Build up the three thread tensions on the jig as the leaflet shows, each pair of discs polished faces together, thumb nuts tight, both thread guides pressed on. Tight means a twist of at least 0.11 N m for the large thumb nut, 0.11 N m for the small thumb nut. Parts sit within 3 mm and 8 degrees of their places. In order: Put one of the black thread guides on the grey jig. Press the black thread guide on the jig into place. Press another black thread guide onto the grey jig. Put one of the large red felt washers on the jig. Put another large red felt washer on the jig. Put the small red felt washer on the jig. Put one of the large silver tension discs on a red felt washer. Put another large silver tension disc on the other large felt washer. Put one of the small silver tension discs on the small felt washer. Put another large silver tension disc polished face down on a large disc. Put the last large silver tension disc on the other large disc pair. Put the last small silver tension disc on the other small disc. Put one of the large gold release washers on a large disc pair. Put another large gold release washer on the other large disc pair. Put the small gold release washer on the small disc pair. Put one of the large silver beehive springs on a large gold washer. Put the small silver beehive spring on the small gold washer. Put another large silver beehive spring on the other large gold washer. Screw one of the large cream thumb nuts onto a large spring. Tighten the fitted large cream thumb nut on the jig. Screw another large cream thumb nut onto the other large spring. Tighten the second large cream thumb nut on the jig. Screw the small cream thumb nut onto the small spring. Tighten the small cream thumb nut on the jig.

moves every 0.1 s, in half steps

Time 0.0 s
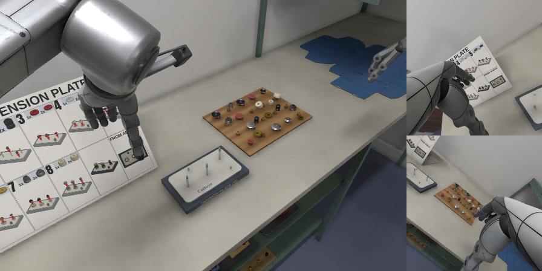C543 R603590381501600501434500575104t509490633i525612635m507613635r489613631e682588321 L458585342500600500567500426104t509510633i525388635m506387635r489387631e435537244

R501498496 L501498496
L500504490502502499500
L499516479505504497500
L497532462508508494500
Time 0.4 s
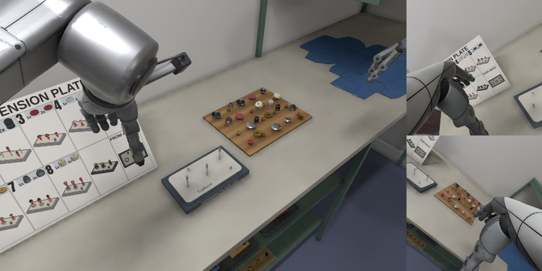C543 R603590381501600500434500575104t509490633i525612635m507613635r489613631e682588321 L458587339501600502565501424104t509510633i525388635m506387635r489387631e434538242

L495548450508512492500
L493554443511514490500
L493554443511514488500
L495552441511514488500
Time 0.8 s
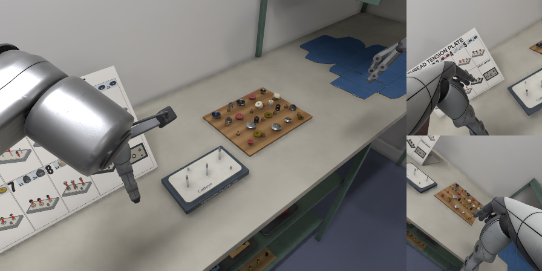C543 R603590381501600501434500575104t509490633i525612635m507613635r489613631e682588321 L457598329508599509558503418104t509510633i525388635m506387635r489387631e425546229

L497554442511514488500
L497554442511514488500
L495554443511514488500
L495554441511514488500
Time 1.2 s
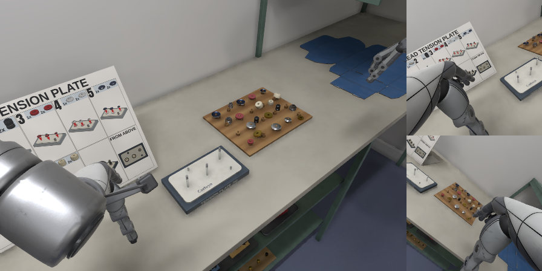C543 R603590381501600500434500575104t509490633i525612635m507613635r489613631e682588321 L457610318517597516549505413104t509510633i525388635m506387635r489387631e418555213

L498552440511514488500
L498552438511514488500
L498552440511514488500
L497554442511514488500
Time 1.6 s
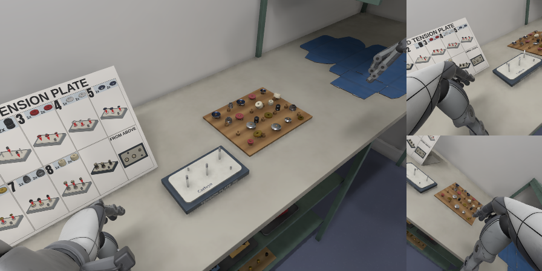C543 R603590381501600501434500575104t509490633i525612635m507613635r489613631e682588321 L457621306526594521541509409104t509510633i525388635m506387635r489387631e415564197

L495556441511514488500
L495552443511514488500
L497546450511512490500
L499536461508510492500
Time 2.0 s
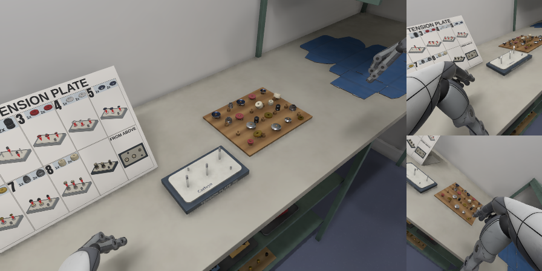C543 R603590381501600501434500575104t509490633i525612635m507613635r489613631e682588321 L457631296535590525533514407104t509510633i525388635m506387635r489387631e416570182

L503530472506508493500
L502518484
L502508492
hold
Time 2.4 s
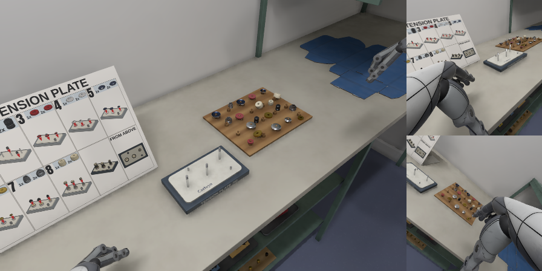C543 R603590381501600501434500575104t509490633i525612635m507613635r489613631e682588321 L457634293537589526531515406104t509510633i525388635m506387635r489387631e416572177

hold
hold
hold
L501498496
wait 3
B504498500
B516494500
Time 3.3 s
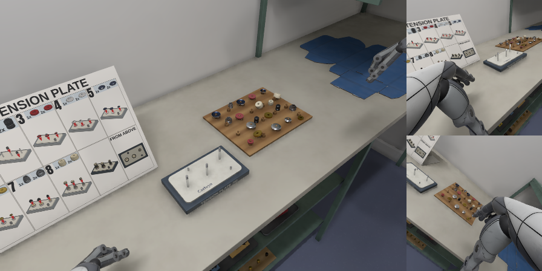C543 R603590381501600501434500575104t509490633i525612635m507613635r489613631e682588321 L457634293537589526531515406104t509510633i525388635m506387635r489387631e416572178

B530490500
B542486500
B547483501
B547483501
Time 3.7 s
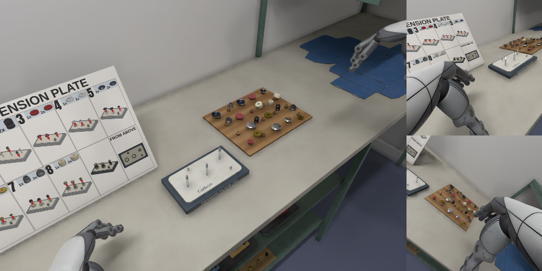C543 R596590397501600501434500575104t509490633i525612635m507613635r489613631e675588337 L450634308538589526531514406104t509510633i525388635m506387635r489387631e410572193

B540486500
B528490500
L505494489502500500500 B513495500
hold
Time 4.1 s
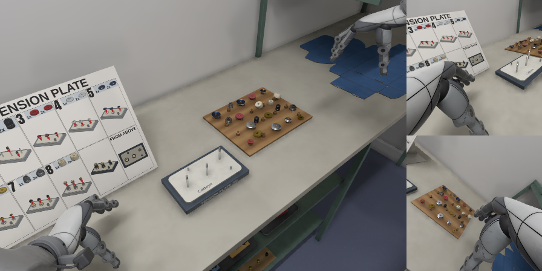C543 R591591409501600500433500575104t509490633i525612635m507613635r489613631e670588348 L445634321537589526531514406104t509510633i525388635m506387635r489387631e405572204

R502494490
hold
hold
hold
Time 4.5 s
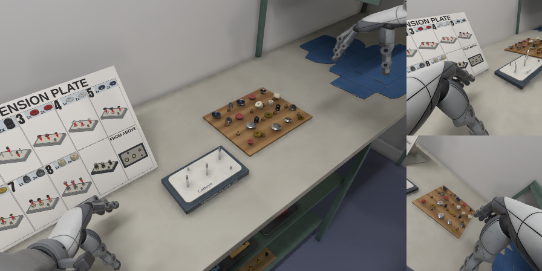C543 R592590408501600501433500575104t509490633i525612635m507613635r489613631e670588348 L446634319537589526531515406104t509510633i525388635m506387635r489387631e405572204

hold
hold
hold
hold
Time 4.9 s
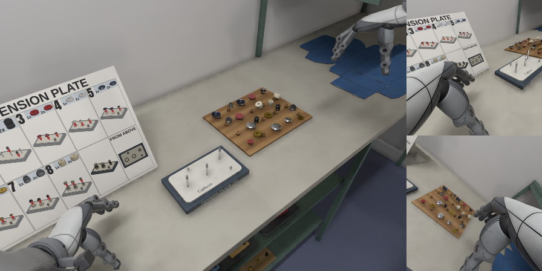C543 R592590408501600501433500575104t509490633i525612635m507613635r489613631e670588348 L446634320537589526531515406104t509510633i525388635m506387635r489387631e405572204

hold
hold
Rr500491501
Rr499460495
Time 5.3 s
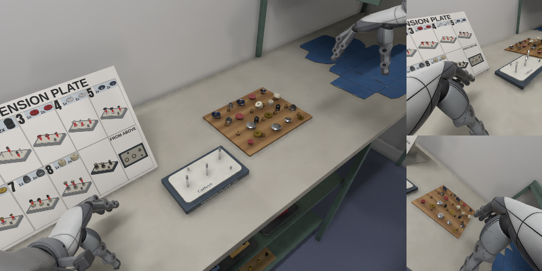C543 R591590408501600501433500575104t509490633i525612635m507613635r489611632e670588348 L446634320537589526531515406104t509510633i525388635m506387635r489387631e405572204

Ri501500500r500434467
Rr500443446
Rr502472451
Rr501494474
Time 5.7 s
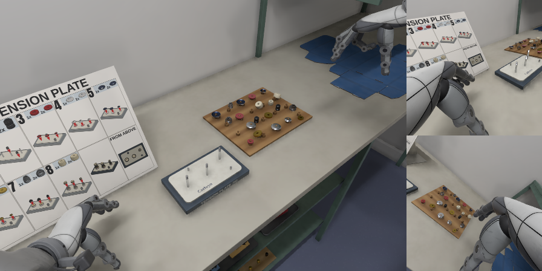C543 R592590408501600501433500575104t509490633i526612635m507613635r489543583e670588348 L446634320537589526531515406104t509510633i525388635m506387635r489387631e405572204

Rr501500490
Rr500500494
R494502499t501505501i500496501m500497500r500501496
R481508502500502500500t501509501i500493501m500493500
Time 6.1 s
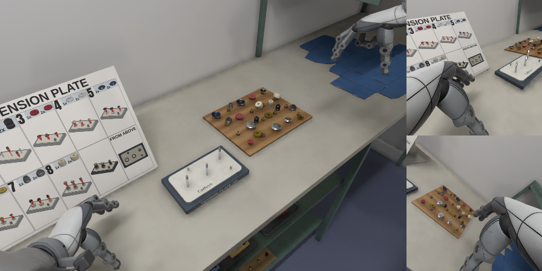C543 R591590408501600501433500575104t509491633i526611635m507612635r489543572e670588349 L446634320537589526531515406104t509510633i525388635m506387635r489387631e405572204

R466516506t502511500i500490500m500490500
R450526513500504500500t502510500i500490500m500489500
R441532515t502509500i500491499m500489500
R439536514502504500500t502510500i500491500m500489500
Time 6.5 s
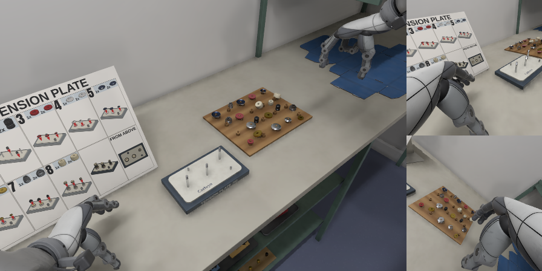C543 R582596411501600500435501576078t511504634i526598636m506599635r489543571e668583353 L446634320537589526531515406104t509510633i525388635m506387635r489387631e405572204

R439536514501504502500t502511500i500490500m500489500
R439536516501506502500t502511500i500489500m500489500
R438536520t502510500i500489500m500489500
R436536520501504502500t502509500i500489500m500489500
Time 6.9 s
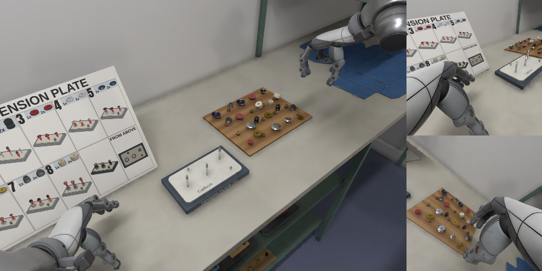C543 R569603415501600500438501578052t513517634i526585636m506585635r489543571e663574359 L446634320537589526531515406104t509510633i525388635m506387635r489387631e405572204

R436536520501504502500t501509500i500489500m500489500
R438536520501504502500t501509500i500494500m500495500
R442534521501504502500t500502500i500494500m500495500
R442532519503506503500t500502500m500497500
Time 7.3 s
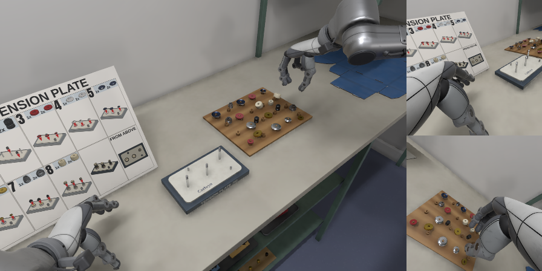C543 R556611420502600500440501580033t515527634i526575636m506576635r489543571e655563367 L446634320537589526531515406104t509510633i525388635m506387635r489387631e405572204

R439532516t500501500m500498500
R438536512501504502500t501513497i499493498m500494498r500500498
R438538510501504502500t500501500i500500499m500499500r500500501
R445544508t500499500i500502500r500500501
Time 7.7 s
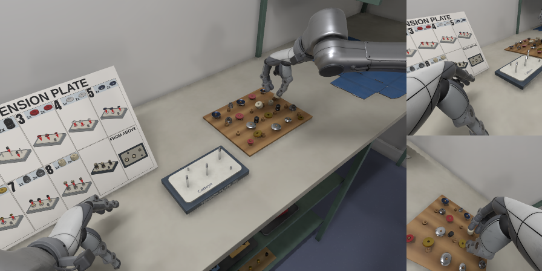C543 R543619424501600500443500582020t516533633i525569634m506570634r489543570e644579376 L446634320537589526531515406104t509510633i525388635m506387635r489387631e405572204

R455550506i500504501r500500501
R468552507i500501501
R478548505
R487536503
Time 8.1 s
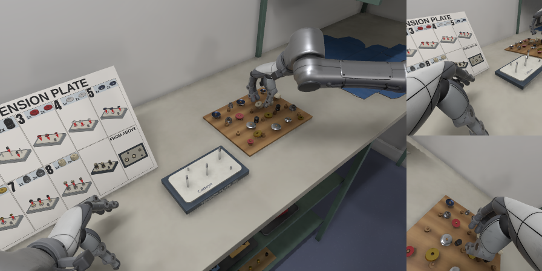C543 R536630426501600501443500582028t515528634i525573636m506572635r489543571e636590379 L446634320537589526531515406104t509510633i525388635m506387635r489387631e405572204

R492522500500500500500
R496508501t500500501
hold
hold
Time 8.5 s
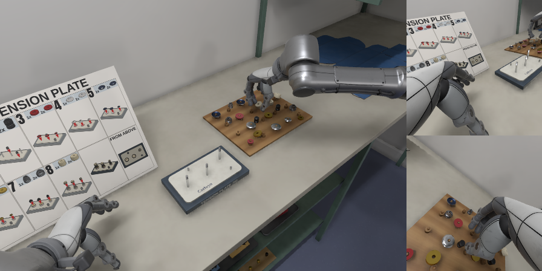C543 R534633426501600500443500582028t515528634i525572636m506572635r489543571e635593380 L446634320537589526531515406104t509510633i525388635m506387635r489387631e405572204

hold
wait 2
R503496497
hold
hold
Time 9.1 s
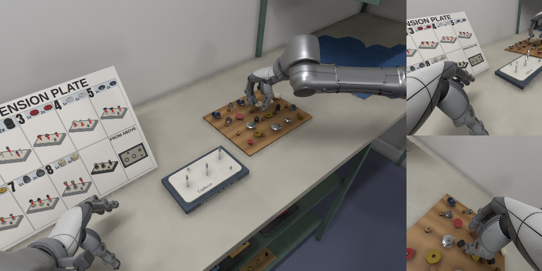C543 R535633426501600501443500582028t515528635i525572636m506572635r489543571e635593380 L446634320537589526531515406104t509510633i525388635m506387635r489387631e405572204

hold
R499504496
R499512496
R500524498
R502530500
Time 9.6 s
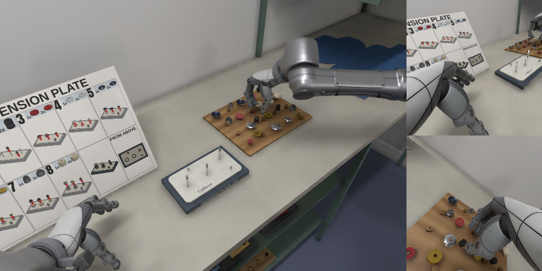C543 R534635426501600501443500582028t515528635i525572636m506572635r489543571e635594379 L446634320537589526531515406104t509510633i525388635m506387635r489387631e405572204

R502534499
R505532497
R503528497
R503524497
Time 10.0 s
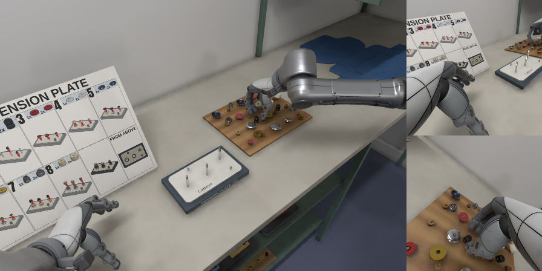C543 R535642426501600500443500582028t515528635i525572636m506572635r489543571e635598378 L446634320537589526531515406104t509510633i525388635m506387635r489387631e405572204

R502518499
R502512499500502500500
R501504496
hold
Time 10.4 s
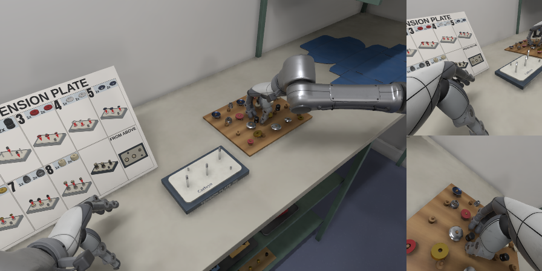C543 R535645426501600500444500583028t515528635i525572636m506572635r489543571e635600377 L446634320537589526531515406104t509510633i525388635m506387635r489387631e405572204

hold
R500498498
Rt501503500i500498500m500498500
Rt501506500i500494500m500495500
Rt501506500
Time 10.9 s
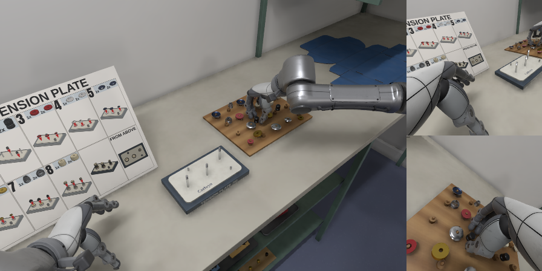C543 R535645426501600500444500583021t515532635i525569636m506569635r489543571e635600377 L446634320537589526531515406104t509510633i525388635m506387635r489387631e405572204

Rt501506500i500494500m500495500
Rt501505500i500494500m500495500
Rt501505500i500494500m500495500
Rt501505500i500494500m500495500
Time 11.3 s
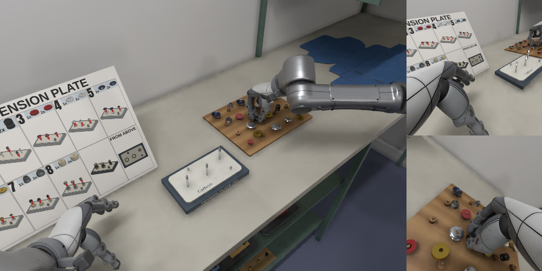C543 R535645426501600500444500583010t516537635i526562636m506564636r489543571e635600377 L446634320537589526531515406104t509510633i525388635m506387635r489387631e405572204

Rt500501500m500499500
Rt501507497i499496498m500497498r500500499
Rt501514495i499494497m500494497r500500497
Rt502517494m500493497
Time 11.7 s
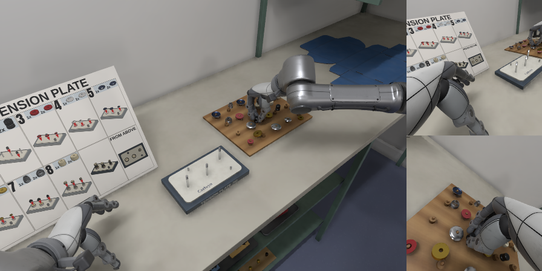C543 R535645426501600500444500583007t517539634i526561635m507563635r489544569e635600377 L446634320537589526531515406104t509510633i525388635m506387635r489387631e405572204

Rt501512496m500495498r500500497
Rt501512496i498494498m500494497r500500497
Rt501511497r500500497
Rt501512496r500500497
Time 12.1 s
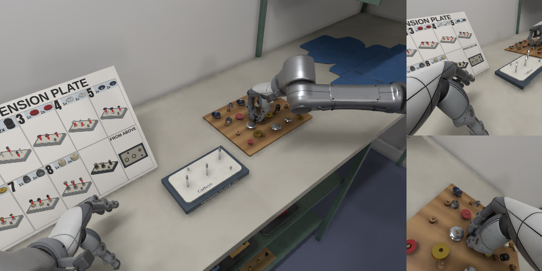C543 R535645426501600500444500583007t517539634i526561635m507563635r489544566e635600377 L446634320537589526531515406104t509510633i525388635m506387635r489387631e405572204

R500496498t501513496r500501497
R500482498t501513495r500501497
R500462500t501513495i499493497m499493497r500501497
R500440498t501514495
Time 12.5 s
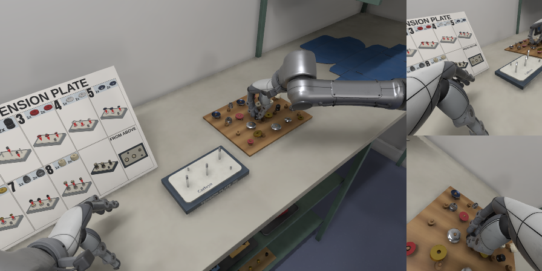C543 R535641426501600500444500583006t517539634i526561635m506563635r489545562e635598378 L446634320537589526531515406104t509510633i525388635m506387635r489387631e405572204

R501426496t501514496r500501498
R491426488500498500500t501514496
R476434478500494500500t501514496i498493498r500502499
R462456462500486500500t501514495m500492497
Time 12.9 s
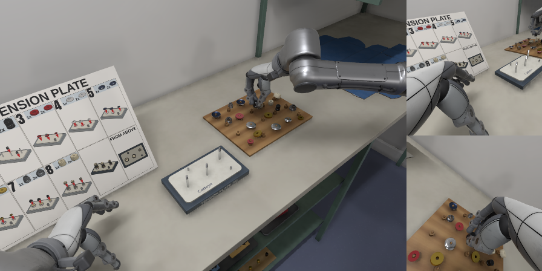C543 R532627423500600501441500581006t517540634i526561635m506563635r489546560e634592381 L446634320537589526531515406104t509510633i525388635m506387635r489387631e405572204

R452476452500478500500t501515495
R445488444500474500500t501515495i498492497m500492496
R444492442500476500500t501515495i498491497
R443494435500478500500t501515495
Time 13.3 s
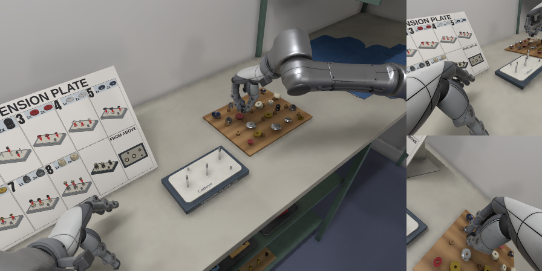C543 R520625411501600501428500570006t517540634i526561635m506563635r489547560e627593384 L446634320537589526531515406104t509510633i525388635m506387635r489387631e405572204

R444492431500478500500t501515495
R444490433500476500500t501516495
R442490439498476501500t501516495i498492497
R444492442498478501500t501516495
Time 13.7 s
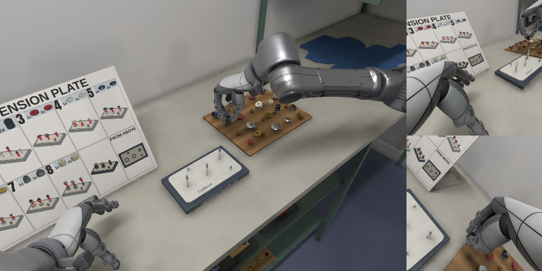C543 R508623398501600501418500557006t517540634i526560636m506563635r489547560e617597387 L446634320537589526531515406104t509510633i525388635m506387635r489387631e405572204

R444494440500478500500t501516494
R442494439500478500500t501516494
R441494439500478502500t501516494
R442496439500476502500t500515494
